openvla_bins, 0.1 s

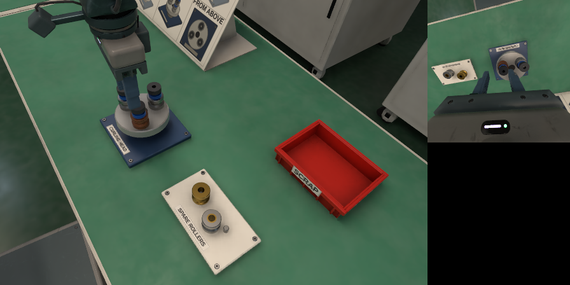R -146 -87 518, -6 62 79, -48 -71 52, 43. Base. Camera 528, 5 -61 -79

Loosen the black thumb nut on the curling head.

129 130 135 128 128 128 99 128 128 128
